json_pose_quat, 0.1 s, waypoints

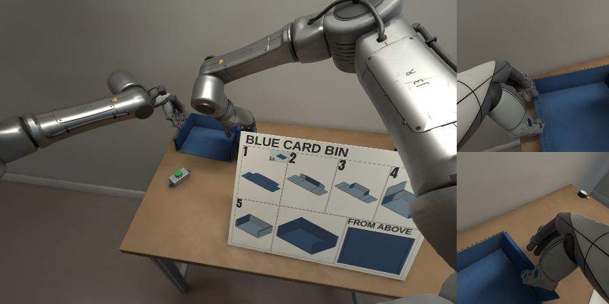R 669 -122 918, 24 7 -97, 9 -99 -5, 36, tips 14 25 134, 25 77 136, 7 77 135, -11 78 131. L 754 67 921, -16 -38 -91, -97 24 7, 41, tips 14 -24 134, 25 -81 135, 7 -81 135, -11 -81 131. Base. Head -9 47. Camera 132 -11 1408, 67 -10 -73, -15 -99 0
{"right": {"position": [0.669, -0.122, 0.918], "rotation": [0.030, -0.991, -0.041, -0.122], "gripper": 0.036, "thumb": [0.014, 0.025, 0.134], "index": [0.025, 0.077, 0.136], "middle": [0.007, 0.077, 0.135], "ring": [-0.011, 0.078, 0.131]}, "left": {"position": [0.754, 0.067, 0.921], "rotation": [0.184, 0.609, -0.765, 0.103], "gripper": 0.041, "thumb": [0.014, -0.024, 0.134], "index": [0.025, -0.081, 0.135], "middle": [0.007, -0.081, 0.135], "ring": [-0.011, -0.081, 0.131]}, "base": [0.000, 0.000, 0.000], "head": [-0.151, 0.820]}

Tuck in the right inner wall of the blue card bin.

{"right": {"position": [0.671, -0.122, 0.928], "rotation": [0.051, -0.980, -0.149, -0.122], "gripper": 0.039, "thumb": [0.014, 0.023, 0.134]}, "left": {"position": [0.752, 0.067, 0.909], "rotation": [0.183, 0.612, -0.763, 0.101], "gripper": 0.042, "thumb": [0.013, -0.022, 0.134], "index": [0.025, -0.080, 0.136], "middle": [0.007, -0.080, 0.135]}, "head": [-0.147, 0.815]}
